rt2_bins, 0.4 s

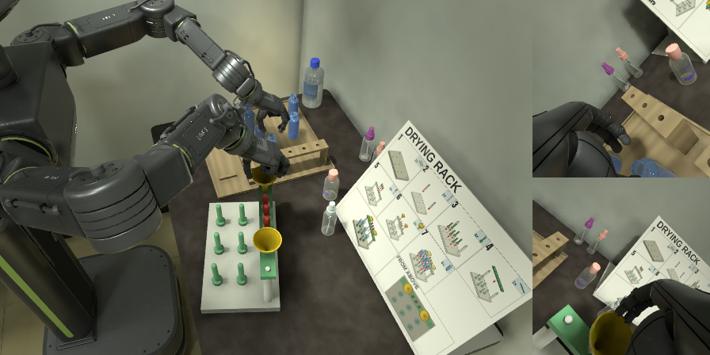R 521 -168 204, 0 -2 -100, 100 -9 0, 51, tips 13 7 105, 20 71 105, 5 71 105, -8 35 50, -18 34 45. L 597 56 124, 0 0 -100, -100 8 0, 32, tips 12 -17 105, 20 -61 106, 5 -62 106, -9 -34 55, -18 -33 50. Base. Camera 383 -762 875, 15 65 -75, 97 -24 -1

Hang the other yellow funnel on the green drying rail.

0 128 128 120 128 128 128 140 128 128 128 128 128 128 128 128 128 128 128 128 128 128 128 128 128 128 128 128 128 154 128 128 128 128 128 128 128 128 128 128 128 128 128 128 128 128 128 128
